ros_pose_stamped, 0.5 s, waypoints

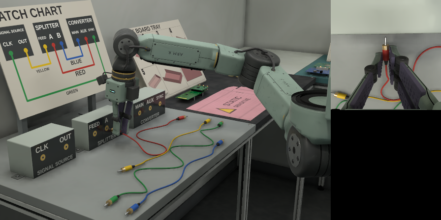R 765 -179 54, 13 -2 -99, -22 -98 -1, 11. Camera 233 886 489, 33 -89 -31, -94 -35 0
pose: {position: {x: 0.7648, y: -0.1789, z: 0.0536}, orientation: {x: 0.992, y: -0.111, z: 0.065, w: 0.004}}
gripper: {position: 0.0106}

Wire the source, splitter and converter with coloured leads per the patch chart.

pose: {position: {x: 0.7750, y: -0.1803, z: 0.0591}, orientation: {x: 0.993, y: -0.116, z: -0.001, w: -0.001}}
gripper: {position: 0.0005}
